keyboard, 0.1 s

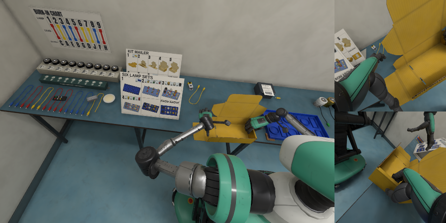R 612 910 492, -1 100 0, -100 -1 -9, 3, tips 18 41 122, 23 60 125, 4 58 124, -13 57 121, -28 56 109. L 293 824 492, 21 98 1, -13 4 -99, 96, tips 15 36 106, 21 -130 107, 4 -130 108, -13 -131 105, -31 -125 83. Base. Camera 1746, 4 82 58, 100 -5 0

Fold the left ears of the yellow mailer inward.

R> x2 thumb 2 0 1 middle 1 1 1 ring 0 -2 -1
